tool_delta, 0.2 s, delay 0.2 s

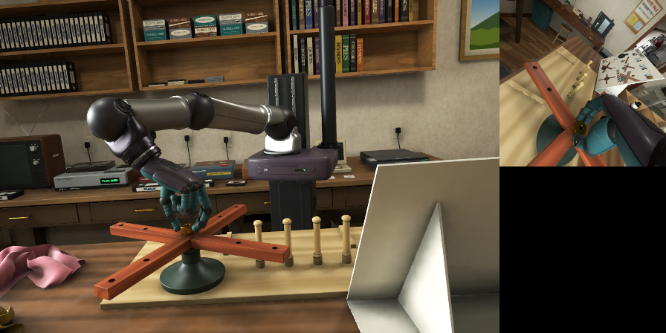R -134 225 625, 0 100 0, 100 0 -8, 22, tips 16 28 124, 23 65 125, 6 65 124, -10 40 63, -21 39 56. Base. Camera 348, -1 19 98, 100 7 0

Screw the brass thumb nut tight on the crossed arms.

R502500499500499585484t501523492i499490497m499488496r500500496l500501497 B500500500
